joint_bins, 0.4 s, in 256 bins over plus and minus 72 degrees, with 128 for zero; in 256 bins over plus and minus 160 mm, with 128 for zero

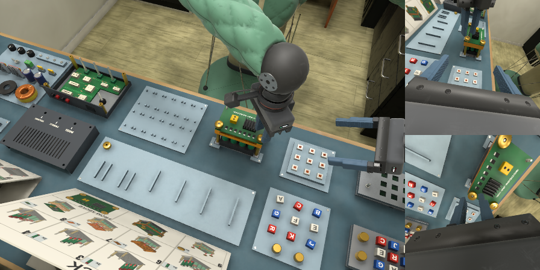R joints 122 2 -118 85 -54 70 118, 752 212 116, 0 1 -100, -76 -65 0, 26. L joints 77 73 -71 101 148 -68 108, 727 373 137, 0 -91 -41, -100 0 0, 96. Torso joints 460. Base. Camera 1134 222 698, -47 -21 -86, -38 93 -1

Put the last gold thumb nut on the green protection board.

126 135 131 130 123 132 101 66 128 128 128 128 128 128 128 223 128 128 128 128
